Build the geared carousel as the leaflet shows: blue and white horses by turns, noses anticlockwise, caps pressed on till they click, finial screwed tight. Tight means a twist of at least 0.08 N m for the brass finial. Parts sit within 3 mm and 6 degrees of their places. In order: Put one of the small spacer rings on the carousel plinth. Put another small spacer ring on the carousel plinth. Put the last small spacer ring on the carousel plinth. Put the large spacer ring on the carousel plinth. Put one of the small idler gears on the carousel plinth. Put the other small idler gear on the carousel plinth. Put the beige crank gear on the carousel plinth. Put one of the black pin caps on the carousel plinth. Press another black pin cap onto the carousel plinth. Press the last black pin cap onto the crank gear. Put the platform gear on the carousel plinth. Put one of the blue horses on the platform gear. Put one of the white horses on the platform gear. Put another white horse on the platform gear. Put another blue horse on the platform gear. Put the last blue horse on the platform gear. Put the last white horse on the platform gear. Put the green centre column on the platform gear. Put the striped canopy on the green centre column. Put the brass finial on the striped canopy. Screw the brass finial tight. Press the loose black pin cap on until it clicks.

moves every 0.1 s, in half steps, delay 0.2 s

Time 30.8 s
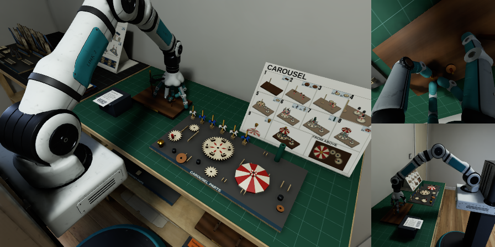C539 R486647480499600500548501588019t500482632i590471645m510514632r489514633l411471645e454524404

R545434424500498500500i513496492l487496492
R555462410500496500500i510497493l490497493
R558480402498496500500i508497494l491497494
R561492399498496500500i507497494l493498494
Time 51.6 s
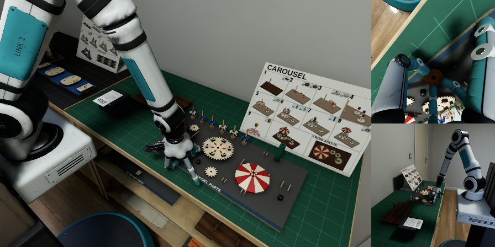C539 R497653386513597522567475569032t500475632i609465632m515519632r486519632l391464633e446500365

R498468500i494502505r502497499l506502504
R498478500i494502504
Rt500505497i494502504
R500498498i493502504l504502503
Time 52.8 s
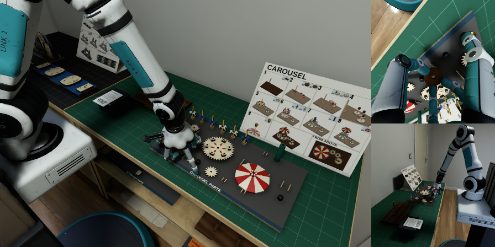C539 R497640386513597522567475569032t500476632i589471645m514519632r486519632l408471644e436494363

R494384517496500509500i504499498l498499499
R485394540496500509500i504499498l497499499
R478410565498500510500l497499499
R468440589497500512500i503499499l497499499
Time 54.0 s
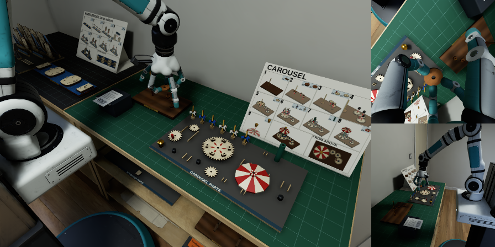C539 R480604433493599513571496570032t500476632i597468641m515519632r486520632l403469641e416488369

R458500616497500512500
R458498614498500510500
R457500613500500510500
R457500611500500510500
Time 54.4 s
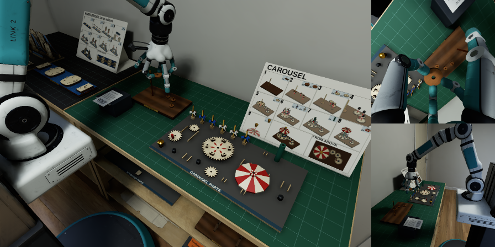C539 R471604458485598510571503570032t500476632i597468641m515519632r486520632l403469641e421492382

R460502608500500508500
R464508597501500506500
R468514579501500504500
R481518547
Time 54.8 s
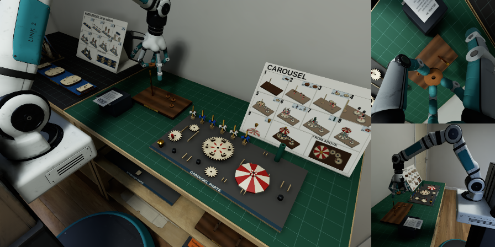C539 R462605482479597509571509570032t500476632i597468641m515519632r486520632l403469641e425499396

R494518519502500502500
R500510502
R500502498
hold
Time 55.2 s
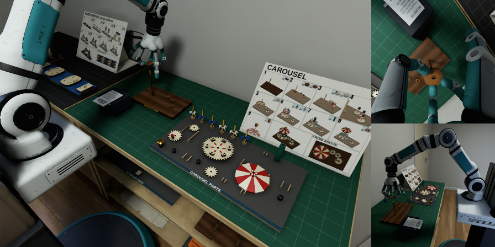C539 R458609491477597508570511570032t500476632i597468641m515519632r486520632l403469641e426505405

hold
hold
hold
R501498494
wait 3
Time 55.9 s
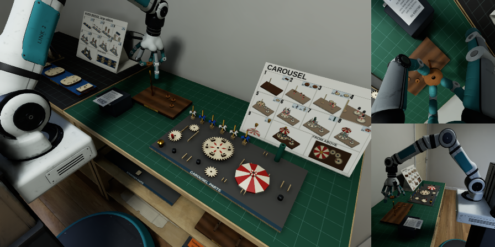C539 R458609491477597509570510570032t500476632i597468641m515519632r486520632l403469641e426505405

R500512498500500498500
R500528498501500496500
R500532498
R501528496
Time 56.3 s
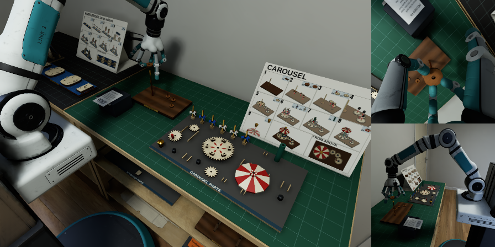C539 R458611491478597509571510570032t500476632i597468641m515519632r486520632l403469641e426506405

R501522496
R501516496
R500508498
hold
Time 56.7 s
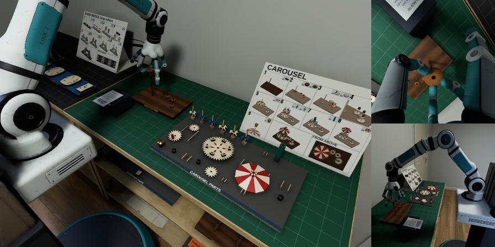C539 R458617491479597509571509570032t500476632i597468641m515519632r486520632l403469641e427507407

hold
hold
R501506496
R501514496
R500526498
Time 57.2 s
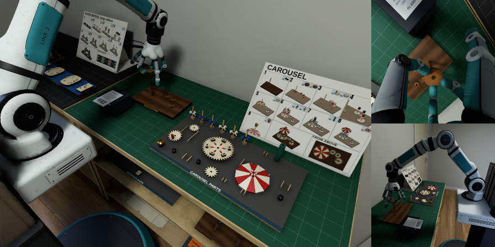C539 R458618491479597509571509570032t500476632i597468641m515520632r486520632l403469641e428508407

R500536498i501500500m497499499r501499500
R501548496
R501548496
R500548498
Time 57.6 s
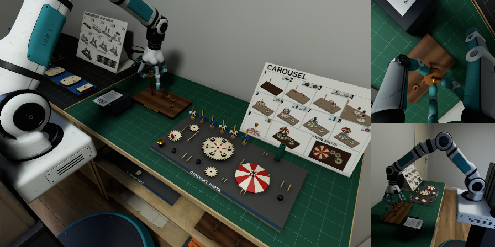C539 R458625491479597509570509570033t500476632i598468641m514520632r486520633l403469641e429510409

R499548496i501500499m498498499
R500538498
R501526496
R501510496i499500500r502498499
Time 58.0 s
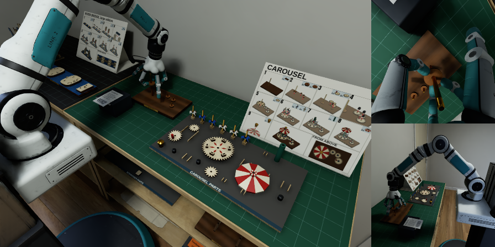C539 R458636491479597509571509570033t500476632i598468641m514520632r486520633l403469641e431514413

hold
R500498498
hold
Rt500501499m499498499r501499499
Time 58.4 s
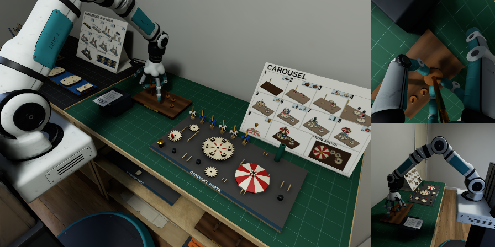C539 R458638491479597509571509570033t500476632i597468641m514520633r486520633l403469641e432516414

Rm500499500
R501498496500498500500t500499500m500501500r500501500
R499498496500500500500m500501500r499501500
Rt500499500m501502500r499501500
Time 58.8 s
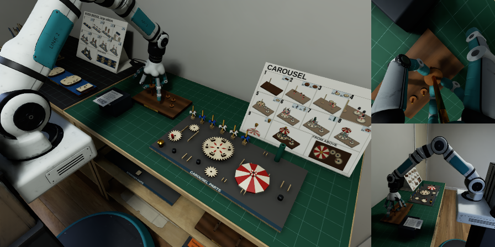C539 R459638491479597509570509570033t500476632i597468641m514520633r486520633l403469641e432516414

R500498498t500498500r499501500
R500494498t500496500m502503500r498503500
R500476498t500494500i505498497m503504500r496505500l495498497
R501456496t500499501i510497494m501501500r499501500l490497493
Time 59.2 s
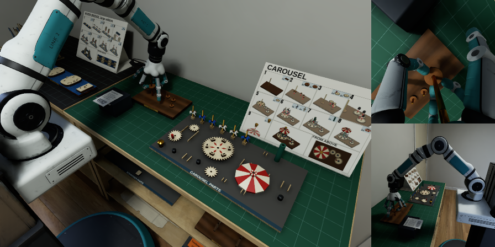C539 R458638491479597509571509570036t500474632i597468641m515522633r485522633l403469641e432516414

R509444486500498498500t500497501i511497492m502502500r498502500l488496491
R523442470t500496502i510497492m503504502r497503502l490497492
R543456446498498498500m503504503l493497494
R560478425498496498500i507497493l495498496
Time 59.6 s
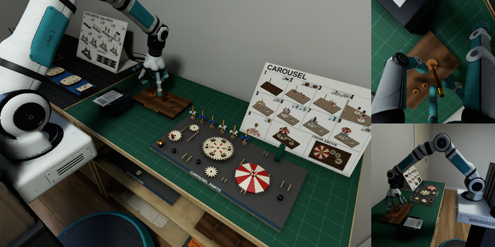C539 R460629489480598509570508571043t500470633i607465634m517524633r483525633l394466635e430512411

R568498413499494496500t500499501
R571508411499494496500i504499496
R569512409497494495500i504499496
R571514409497494493500
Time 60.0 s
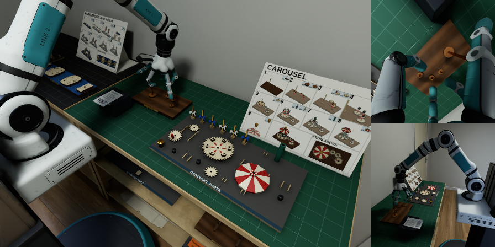C539 R473626473482598508568507573051t500467634i610464632m520528636r480527635l387463629e433507403

R571516409497492493500t500499501i504499496
R569514409497492493500
R565514408500492492500
R562514405500492492500
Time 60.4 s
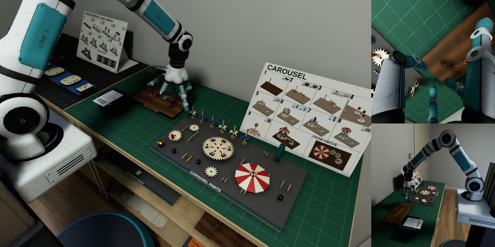C539 R488629454485599505564505576052t500466635i609465632m520528636r480528635l387463629e438505396

R557516402497494493500
R551516399497494493500
R545516397498492491500
R542514395498492491500
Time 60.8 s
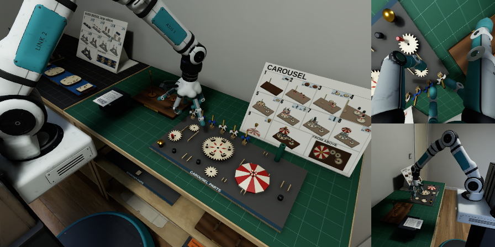C539 R501633433490599504560503580052t500466636i610465632m520528636r480528635l387463629e443504388

R538514394497492493500
R534514393499494494500
R532516390499494494500
R534516391497494493500
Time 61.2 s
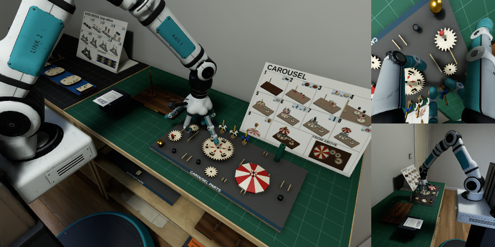C539 R510637411495600503555500583052t500466636i610465632m520528636r480528635l387463629e447503379

R534518393497494493500
R534518395499496496500
R530524402499496496500
R525530415
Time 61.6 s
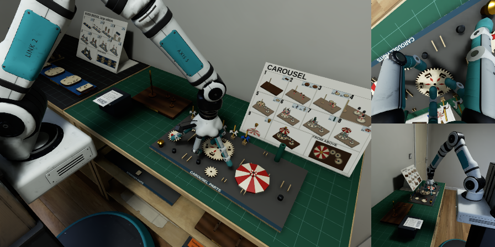C539 R519641385499600503551498586052t500466636i610465632m520528636r480528635l387463629e452504368

R515534442498498498500
R508530471
R502518490
hold
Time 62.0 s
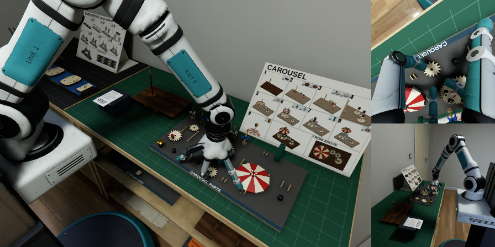C539 R523647372500600503550497587052t500466636i610465632m520528636r480528635l387463629e456507363

hold
hold
hold
hold
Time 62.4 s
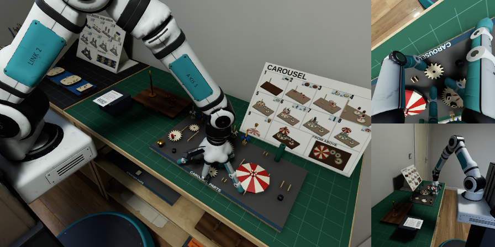C539 R523649371500600503550498587052t500466636i610465632m520528636r480528635l387463629e458508363

R496498501
hold
R496498501
hold
hold
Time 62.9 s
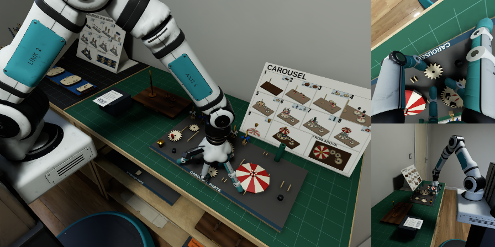C539 R523649371500600502550498587052t500466636i610465632m520528636r480528635l387463629e458508363

R498512500
R498524500
R498526500
R498520500
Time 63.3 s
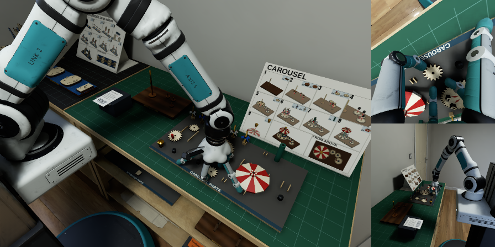C539 R523651372500600502550498587052t500466636i610465632m520528636r480528635l387463629e458509363

hold
Rt500501499m500499498r501499498
Rt500505498m498496497r503496498
Rm496494497
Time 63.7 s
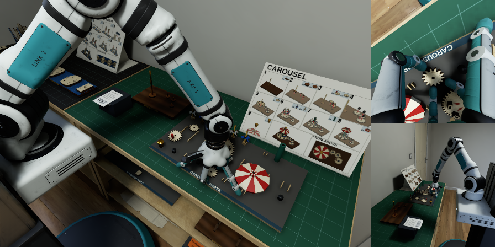C539 R523654372500600502550498587052t500466635i610465632m520528636r480528635l387463629e460511363

Rm497497499r503496499
Rm497497499r502497499
R498498500t500497501i503499497m499499499r501499499
Rt500499500i502499498m498498498r502498498l501501501
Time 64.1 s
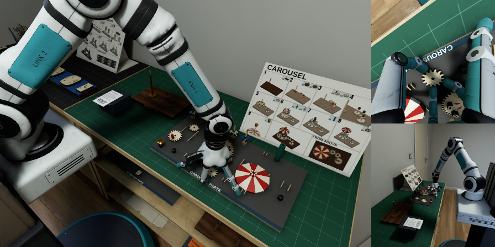C539 R523655372500600502550498587042t500471633i610465632m517523633r483524633l387463629e461511363

Rt500503498i499500501m497496497r503496497l504502504
Rt500502500i498500502m498498499r502498499l505502505
Rt500502499m498498499r502497499l505501504
Rt500504498i498501502m497497500r503495499l504501503
Rt500505497i498501502m497496499r504495498l504501503
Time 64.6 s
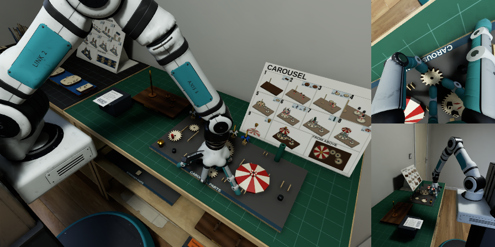C539 R523655372500600503550498587040t500470633i608465634m516521631r484523632l390465632e461511363

Ri497501502m496496498r504494497l506502505
Rt500506496i496501503l506502505
Rt500507496m495495497l506502505
R498494500i494502504r505493496l505502504
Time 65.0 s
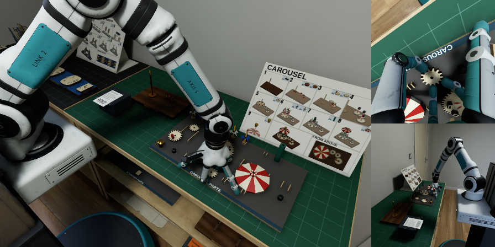C539 R523654372501600502550498587040t500470633i606466636m516521632r484522633l393465635e460511363

R498484500
R498474500i494502504l504501503
R498468500i494502504
R498476500t500505497i494502504m496497498r504495497l502500501
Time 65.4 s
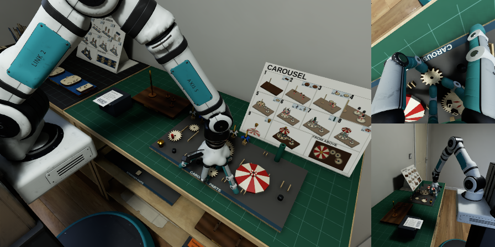C539 R523653372500600502550498587040t500470633i601467639m516521632r484522633l397467638e460510363

hold
Ri498501501
Rl502501501
R496496499r503494496l503501502
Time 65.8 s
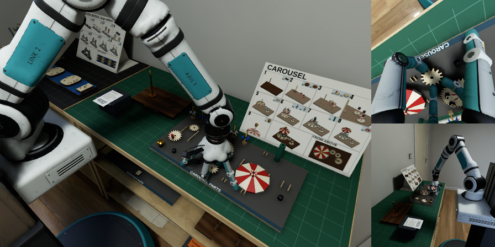C539 R523649372500600502550498587039t500470633i594469643m516521633r484522633l401467640e457508363

R492478507i499500500m496496497l504502502
R487462520
R470460551i498501501l503501501
R454468580t500506497i497501501l504501502
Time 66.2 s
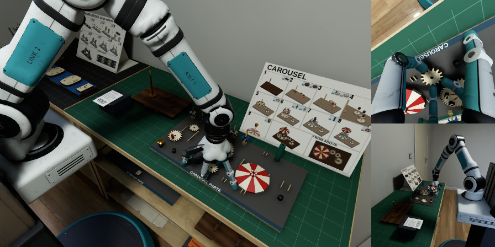C539 R522647372500600503550498587039t500469633i593470643m516521633r484522633l403468642e456507363

R444480596m496495497r504493496l505501502
R443490602t500507496i497501501r505493495
R442496604
R440498604l501501501
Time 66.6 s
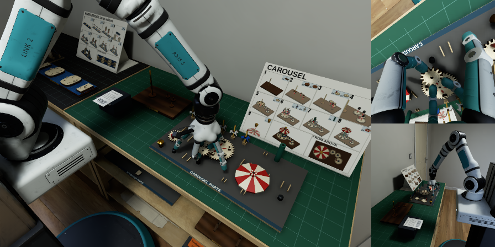C539 R514640388501600502550498587039t500469633i590471645m515521632r484522633l408470644e448502369

R440498604m495495496r504493495
R443498602
R443498602
R442498604
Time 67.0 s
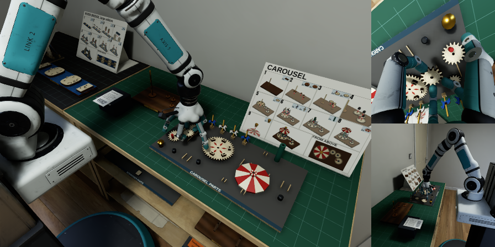C539 R501640410501600502550498587039t500469633i589471645m516520633r484522633l410471645e442500379

R442498604
R445498602
R450498606502498500500
R455498609502492500500
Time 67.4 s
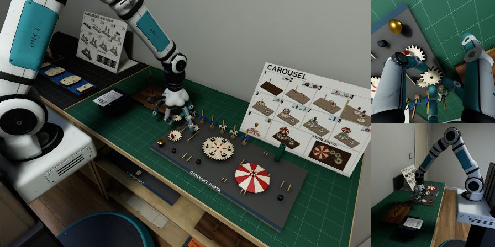C539 R489640433501600502550498587039t500469633i589471645m516520632r484522633l410471645e437501389

R463498611502474500500
R473498613502456500500
R487500616502442502500
R495502614503438503500
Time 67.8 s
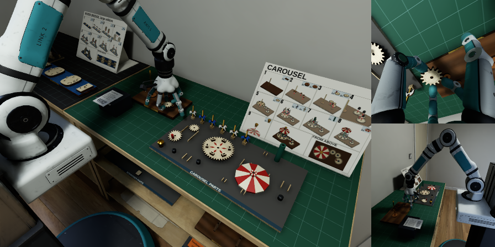C539 R479640457501600502542498591039t500469633i589471645m516520632r484522633l411471645e434505400

R500506600503446503500
R500512582502460500500
R501518549502476500500
R500520518502490500500
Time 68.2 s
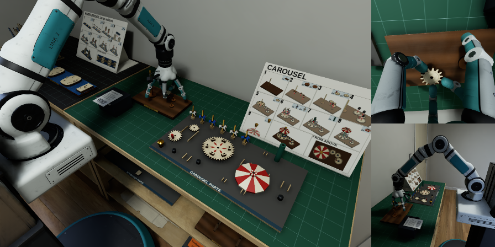C539 R478641481498600502501498600039t500469633i589471645m516520632r484522633l411471645e435515412

R502512502
R500502498
hold
hold
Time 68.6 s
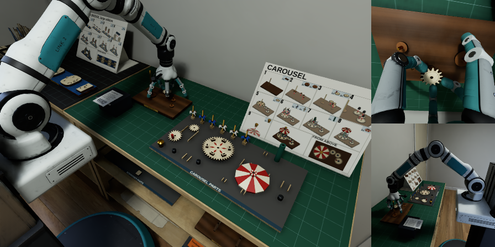C539 R478645489498600502490498599039t500469633i589471645m516520632r484522633l411471645e436521417

hold
Rr503492495
R503498497
R503498495
hold
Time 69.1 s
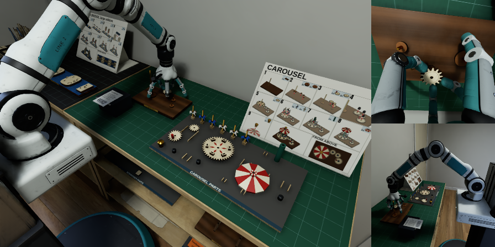C539 R478645489498600503490497599039t500469633i589471645m516520632r484522633l411471645e436521417

hold
hold
R500502498
R500508500498498498500
R500512500
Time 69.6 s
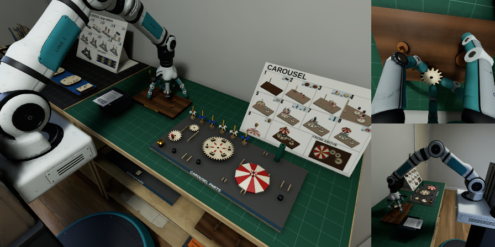C539 R478645488498600503490497599039t500469633i589471645m515520632r484521633l411471645e436521417

R500512498498500500500
R501506496
hold
hold
